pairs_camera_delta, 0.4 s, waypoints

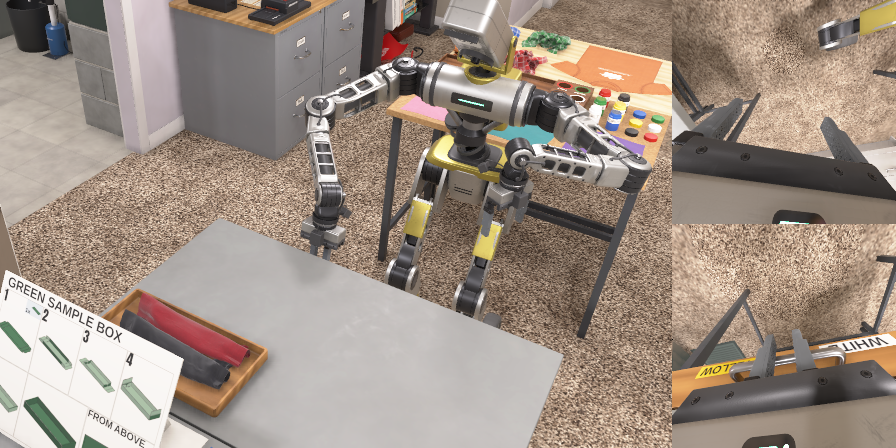R -47 108 1869, -14 88 46, 87 33 -36, 24. L 425 0 1763, -5 80 59, 83 -30 47, 110. Base. Camera 1952, 5 -80 -59

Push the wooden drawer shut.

R: position x=+8 y=-15 z=+7 rotation rx=+0.8 ry=+0.8 rz=-0.1 grip=+22 | L: position x=+0 y=+0 z=+0 | base forward=+0 left=+0 turn_left=+0.0
